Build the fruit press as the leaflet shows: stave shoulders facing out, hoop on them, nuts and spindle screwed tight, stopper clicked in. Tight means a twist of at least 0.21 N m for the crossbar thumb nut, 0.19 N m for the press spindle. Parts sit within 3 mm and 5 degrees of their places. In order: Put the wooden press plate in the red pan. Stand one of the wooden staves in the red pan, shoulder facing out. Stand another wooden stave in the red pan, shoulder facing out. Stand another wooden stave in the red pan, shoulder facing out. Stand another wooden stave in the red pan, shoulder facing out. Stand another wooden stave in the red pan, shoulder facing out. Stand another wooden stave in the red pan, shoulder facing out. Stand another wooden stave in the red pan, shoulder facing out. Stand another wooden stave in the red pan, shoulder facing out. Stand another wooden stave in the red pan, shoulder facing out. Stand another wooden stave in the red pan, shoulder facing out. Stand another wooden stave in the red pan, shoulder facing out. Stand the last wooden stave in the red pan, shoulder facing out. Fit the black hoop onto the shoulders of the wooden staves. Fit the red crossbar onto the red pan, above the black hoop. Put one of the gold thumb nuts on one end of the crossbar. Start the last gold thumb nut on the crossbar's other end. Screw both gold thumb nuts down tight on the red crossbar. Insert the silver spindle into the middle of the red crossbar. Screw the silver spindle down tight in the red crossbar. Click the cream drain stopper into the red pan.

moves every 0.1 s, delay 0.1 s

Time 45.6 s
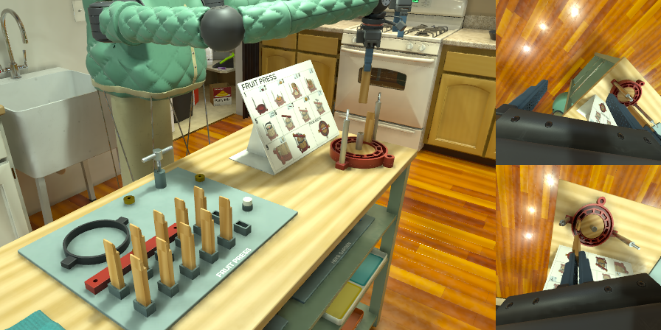C527 R598592589501600500483500401005e480549536 L637567652501600501484501401110e583542763

R499559501
R499547500
R499530500
R498513499
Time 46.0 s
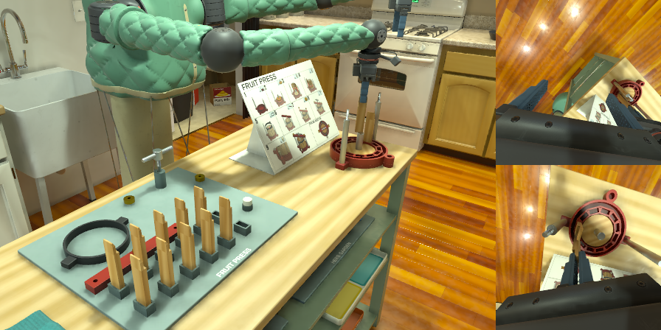C527 R598615589500600500483500401005e480560536 L637568652501600500484501401110e583542763

hold
hold
R498499500
hold
